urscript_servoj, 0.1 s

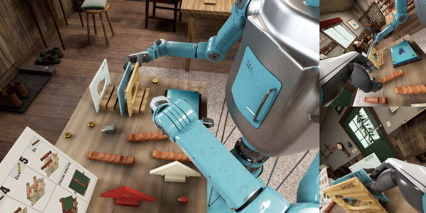R joints 6 25 25 72 104 -58 -9, 489 -390 105, 40 89 -22, 91 -41 2, 0, tips 16 39 124, 21 53 125, 4 54 125. L joints 69 40 -67 108 91 -56 -24, 432 45 232, 2 -19 -98, -12 97 -19, 43, tips 15 -18 124, 21 -76 125, 4 -76 125. Torso joints 356. Base. Camera 525 466 748, -14 -68 -72, -98 20 1
servoj([0.1020, 0.4305, 0.4400, 1.2593, 1.8158, -1.0042, -0.1617]) # right
rq_move(255) # right
set_thumb([0.016, 0.039, 0.124]) # right
set_index([0.021, 0.053, 0.125]) # right
set_middle([0.004, 0.054, 0.125]) # right
servoj([1.2103, 0.7057, -1.1706, 1.8931, 1.5953, -0.9859, -0.4237]) # left
rq_move(141) # left
set_thumb([0.015, -0.018, 0.124]) # left
set_index([0.021, -0.076, 0.125]) # left
set_middle([0.004, -0.076, 0.125]) # left
set_torso([0.356])
set_base([0.000, 0.000, 0.0000])

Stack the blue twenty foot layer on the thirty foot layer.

servoj([0.0220, 0.5366, 0.3865, 1.5017, 1.6477, -0.9053, 0.0674]) # right
set_thumb([0.021, 0.074, 0.104]) # right
set_index([0.019, 0.030, 0.112]) # right
set_middle([0.005, 0.042, 0.118]) # right
servoj([1.2102, 0.7064, -1.1706, 1.8947, 1.5947, -0.9856, -0.4228]) # left
rq_move(142) # left
set_index([0.022, -0.076, 0.125]) # left
set_middle([0.004, -0.075, 0.125]) # left
